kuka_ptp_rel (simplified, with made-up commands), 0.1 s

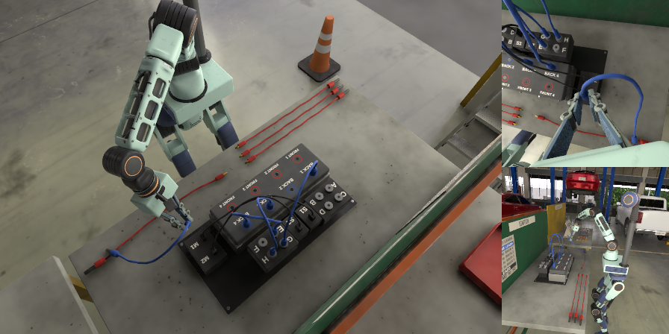R joints 15 32 -39 89 43 67 -93, 498 -314 272, 30 15 -94, 44 -90 -1, 16. Torso joints 381. Base. Camera 881 -370 1161, -39 31 -87, 63 78 -1

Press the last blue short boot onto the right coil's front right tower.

PTP_REL {A1 2.38, A2 2.06, A3 1.83, A4 -3.04, A5 1.27, A6 2.01, A7 -3.20}
GRIP(7.4)
